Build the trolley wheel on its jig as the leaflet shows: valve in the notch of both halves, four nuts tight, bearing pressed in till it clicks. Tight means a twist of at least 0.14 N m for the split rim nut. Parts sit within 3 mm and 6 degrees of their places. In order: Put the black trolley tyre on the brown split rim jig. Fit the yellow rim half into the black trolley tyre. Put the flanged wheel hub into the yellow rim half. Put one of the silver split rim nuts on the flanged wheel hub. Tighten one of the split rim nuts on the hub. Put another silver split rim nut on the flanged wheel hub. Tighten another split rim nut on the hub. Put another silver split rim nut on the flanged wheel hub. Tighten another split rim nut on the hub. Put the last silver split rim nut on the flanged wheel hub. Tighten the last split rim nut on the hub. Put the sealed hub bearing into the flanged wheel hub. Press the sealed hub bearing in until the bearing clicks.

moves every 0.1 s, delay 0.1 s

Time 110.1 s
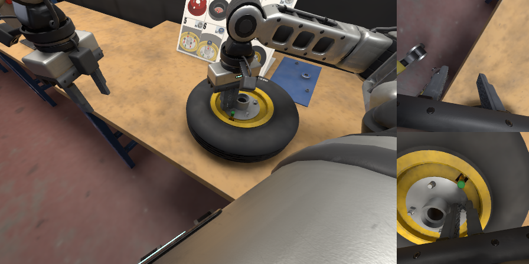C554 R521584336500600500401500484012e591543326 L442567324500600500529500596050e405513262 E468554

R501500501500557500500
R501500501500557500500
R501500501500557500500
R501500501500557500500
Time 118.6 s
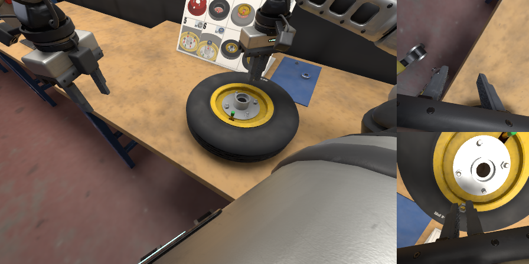C554 R537573352500600500406500465012e601534319 L442567324500600500529500596050e405513262 E468554

R478510492500474500500
R489508496499487501500
R496503499499496501500
hold
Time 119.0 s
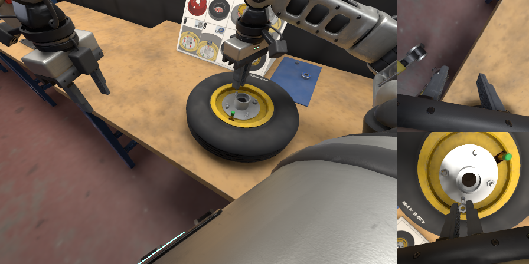C554 R529576349500600500423500437012e594539324 L442567324500600500529500596050e405513262 E468554

hold
R500504500501494500500
R501508500501488500500
R501510500500486500500
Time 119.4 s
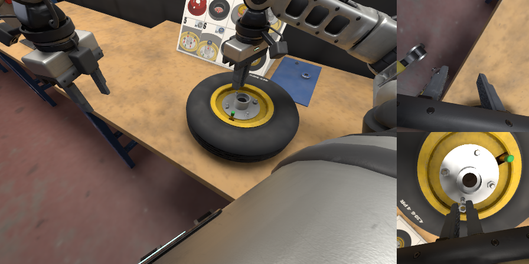C554 R529577349500600500428500430012e594539323 L442567324500600500529500596050e405513262 E468554

R500510500500488500500
R500510500500493500500
R500510500
R500509500
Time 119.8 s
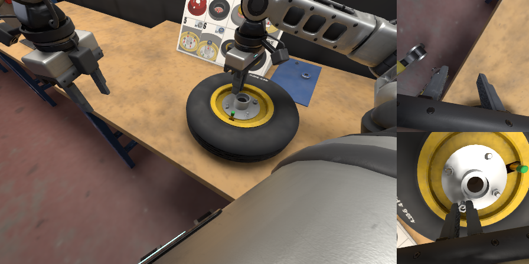C554 R529582349500600500437500422012e595540323 L442567324500600500529500596050e405513262 E468554

R500507500
hold
hold
hold
R500502499500524500500
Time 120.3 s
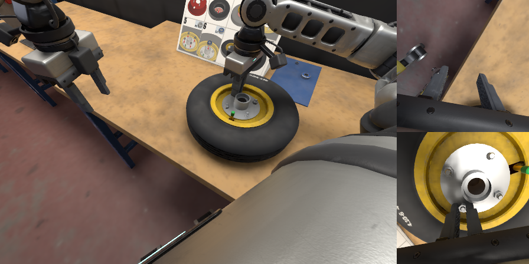C554 R529583349500600500437500422012e595540323 L442567324500600500529500596050e405513262 E468554

R500502499499548500500
R500502499499558500500
R500502499500559500500
R500502500500560500500
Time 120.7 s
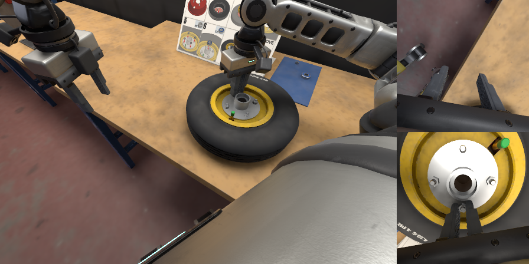C554 R529583349500600500406500467012e595541323 L442567324500600500529500596050e405513262 E468554

R500502500499560500500
R500502499499560500500
R500502499500560500500
R500502499500560500500
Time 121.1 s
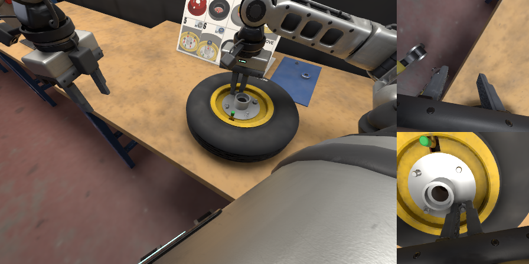C554 R529583349500600501420500560012e595542323 L442567324500600500529500596050e405513262 E468554

R500502499499559500500
R500502499499559500500e501498500
R500502499500560500500
R500502499500560500500
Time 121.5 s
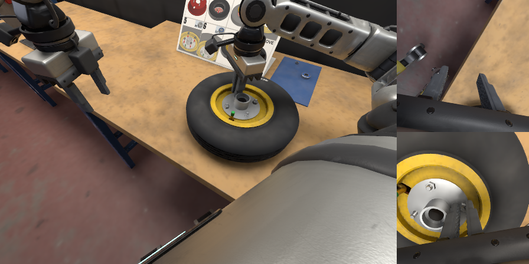C554 R529583349500600500495500600012e595541323 L442567324500600500529500596050e405513262 E468554

R500502499500560500500
R500502499500560501500
R500502499500559501500
R500502499499559500500
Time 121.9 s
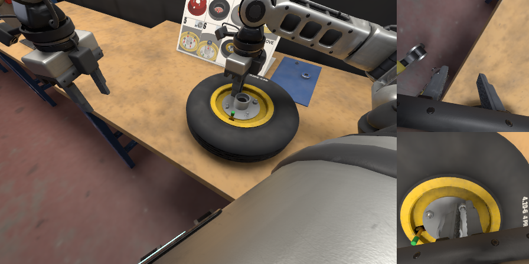C554 R529583349500600501573499568012e595542323 L442567324500600500529500596050e405513262 E468554

R500502499499560500500
R500502499500560500500
R500502499500560500500
R500502499500560501500
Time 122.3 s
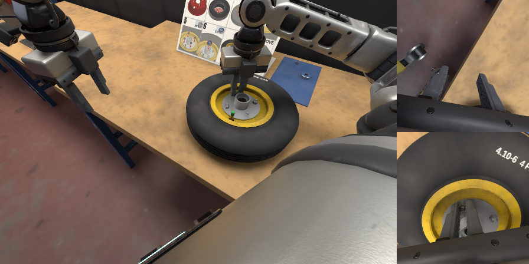C554 R529583349500600501600500498012e594543323 L442567324500600500529500596050e405513262 E468554

R500502499500559501500
R500502499499559501500
R500502499499556500500
R500502499500536500500
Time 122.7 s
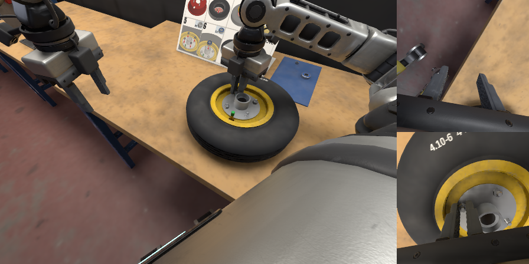C554 R529583349500600500563500423012e594544322 L442567324500600500529500596050e405513262 E468554

hold
hold
R500502499499501500500
hold
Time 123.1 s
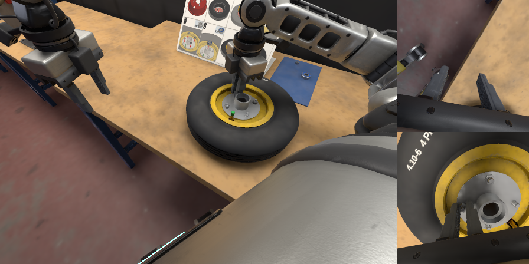C554 R529583349500600501536501407012e594544322 L442567324500600500529500596050e405513262 E468554

hold
R500501499500476500514
R500500499500451500505e501496500
R501498499499441499500
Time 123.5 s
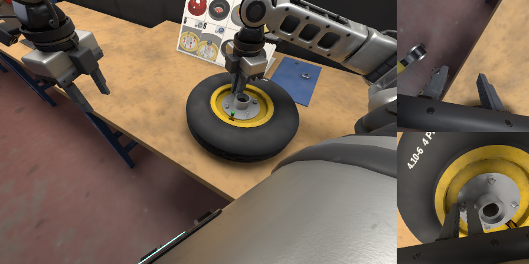C554 R528583349499600501556501417025e594544323 L442567324500600500529500596050e405513262 E468554

R503498500500441499500
R500499500500441500500
R499499500500441500500
R500499500500441500500
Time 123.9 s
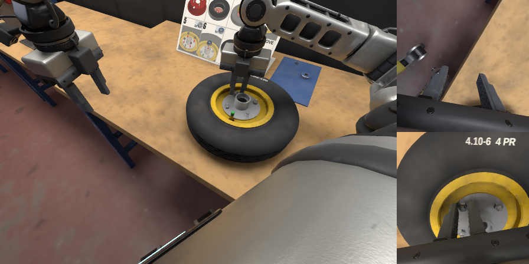C554 R529583349500600500598500479017e595543323 L442567324500600500529500596050e405513262 E468554

R500500500500441500500
R500501500500441500500
R500500500500441499500
R500500500500441499500
